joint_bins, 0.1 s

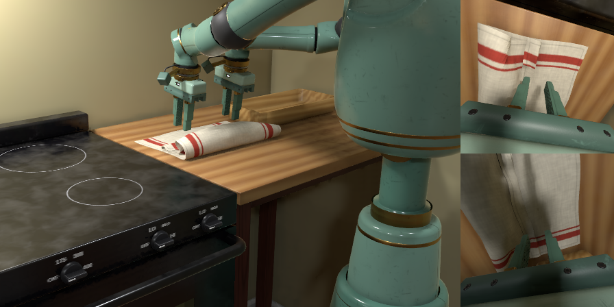R joints 47 3 -46 56 61 -103 -13, 535 -90 61, 11 -2 -99, 98 -17 11, 28. L joints 58 0 -62 38 71 -88 -39, 564 72 59, 11 -1 -99, 98 -17 11, 28. Torso joints 533. Base. Camera -438 1175 472, 58 -75 -31, -79 -62 2

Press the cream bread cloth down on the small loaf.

128 129 130 132 131 122 131 65 129 130 130 133 132 120 133 65 128 128 128 128
